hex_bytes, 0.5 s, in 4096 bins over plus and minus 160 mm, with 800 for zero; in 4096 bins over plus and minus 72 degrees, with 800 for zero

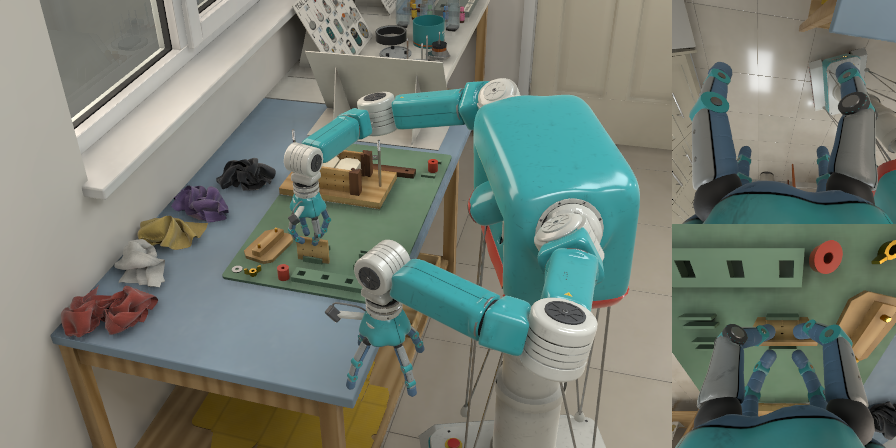R -127 1141 1607, 0 100 0, -44 0 90, 31, tips 0 -22 123, 23 0 123, 0 23 123, -22 0 123. L 28 1007 1024, 0 100 0, -54 0 84, 126, tips 0 73 123, 73 0 123, 0 -73 123, -73 0 123. Base. Camera 1224, -3 57 82, 100 6 0

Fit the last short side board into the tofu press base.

7FD7FC840800800800C2980081B8067E48008068007E4806821800807800800800800800800000800800800800800800800800800800800800800800800
